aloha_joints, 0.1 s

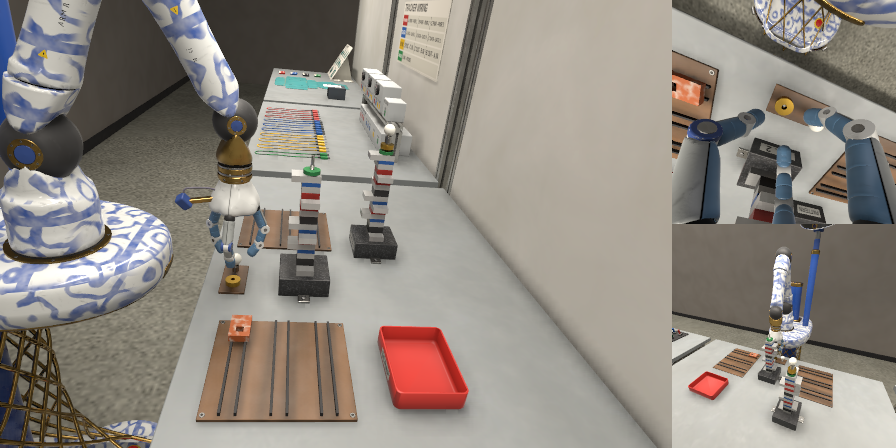R joints -2 13 6 139 -3 28 -73, 350 41 81, 0 0 -100, 11 99 0, 49, tips 0 -32 147, 29 17 147, -28 16 147. Torso joints 581. Base. Camera 441 -706 513, 12 89 -43, 99 -8 10
[-0.042, 0.224, 0.107, 2.432, -0.053, 0.489, -1.267, 0.35, 0.000, -0.032, 0.147, 0.029, 0.017, 0.147, -0.028, 0.016, 0.147, 0.581, 0.000, 0.000, 0.000]

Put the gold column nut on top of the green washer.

[-0.043, 0.270, 0.109, 2.449, -0.077, 0.426, -1.290, 0.35, 0.000, -0.032, 0.146, 0.029, 0.016, 0.147, -0.028, 0.016, 0.147, 0.581, 0.000, 0.000, 0.000]
